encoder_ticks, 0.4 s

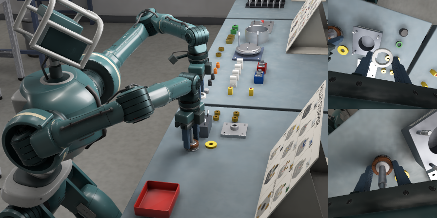R joints 112 -11 -107 76 -63 76 -83, 401 134 30, 0 0 -100, 30 95 0, 46. L joints -44 118 60 112 113 -93 47, 394 298 121, 0 0 -100, -5 100 0, 46. Torso joints 281. Base. Camera 798 -1342 943, -28 84 -46, 96 28 -7
3321,1924,825,2908,1331,2911,1108,46,1546,3387,2728,3317,3331,984,2585,46,281,0,0,2048

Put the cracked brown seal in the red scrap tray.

3326,1925,831,2906,1334,2917,1107,36,1546,3387,2728,3318,3331,984,2585,36,281,0,0,2048
